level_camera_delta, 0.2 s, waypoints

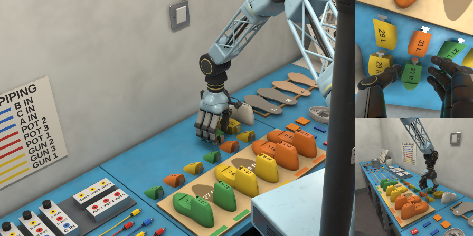R 54 1023 1534, -3 100 -2, -62 -3 -78, 66, tips 0 -43 176, 30 50 178, 0 46 178, -30 49 178. Camera 1067, -5 53 85, 100 9 0

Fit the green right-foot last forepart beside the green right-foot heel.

R500509500500499500499t500500500i500500500m500500500r500500500
